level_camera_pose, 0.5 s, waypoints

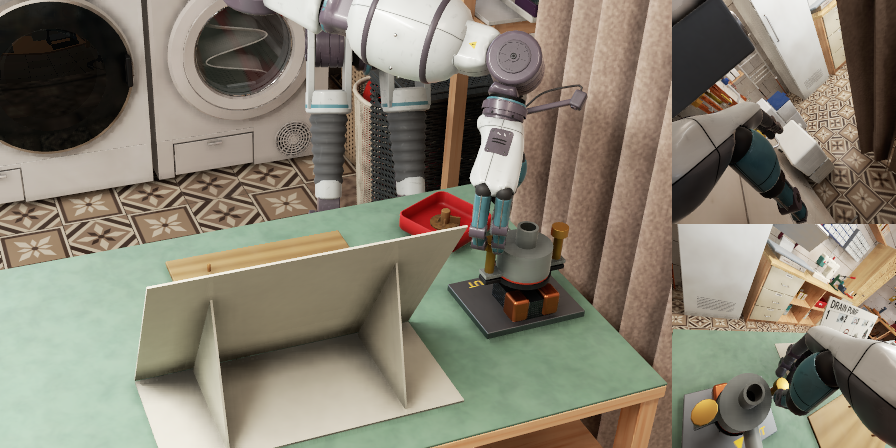R 255 889 1389, -1 100 0, -37 0 -93, 20, tips 21 37 153, 34 77 155, 8 78 154. L 944 834 1779, 0 100 0, -12 0 99, 119, tips 21 13 152, 30 -130 154, 6 -130 154. Camera 1035, 1 53 85, 100 -2 0
R564722597499600500463500407020t500500500i500500500m500500500 L736709695500600500488500599119t500500500i500500500m500500500

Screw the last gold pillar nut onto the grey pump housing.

R564723597500600500549500413026t500498500i500504500m500503500
